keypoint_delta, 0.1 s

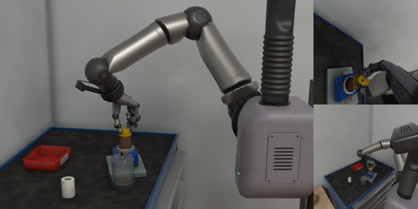R -87 410 1302, 0 100 0, 71 0 71, 22, tips 13 22 104, 20 57 105, 5 57 104, -8 34 55. Base. Camera 532, 0 25 97, 100 0 0

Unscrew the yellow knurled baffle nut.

R500499500492499501506500499t500496501i500499501m500497501r500500501
